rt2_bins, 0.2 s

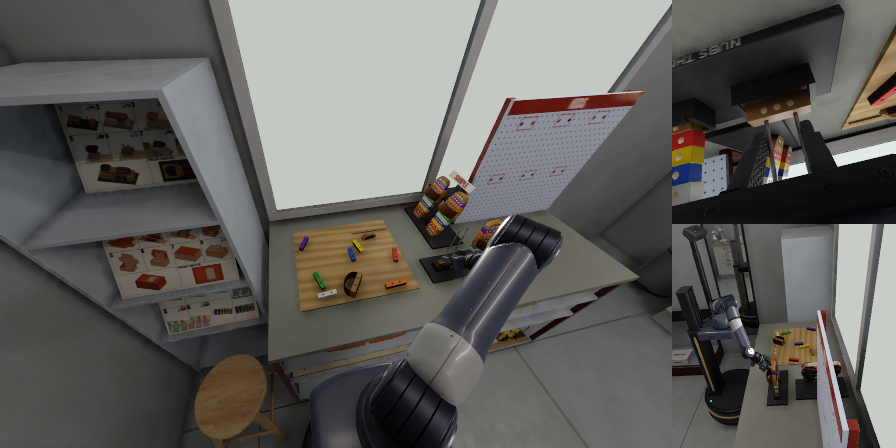R 508 -458 90, 72 0 -70, -1 100 -1, 38. Base. Head -12 43. Camera 22 135 843, 72 -15 -68, -20 -98 0

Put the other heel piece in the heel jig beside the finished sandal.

0 128 128 120 128 128 128 192 128 128 128 128 128
